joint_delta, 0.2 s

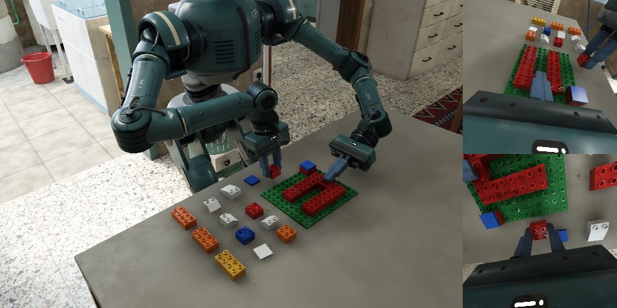R joints 69 44 -79 120 -109 88 75, 395 -130 45, 10 9 -99, -2 -100 -9, 30. L joints 58 26 -74 73 -54 46 -77, 516 -43 40, -1 -92 -40, -100 1 -1, 0. Torso joints 341. Base. Camera 952 -687 626, -66 50 -56, 63 78 -4

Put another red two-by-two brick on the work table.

R506432479511494558576470 L498497491490493501501500
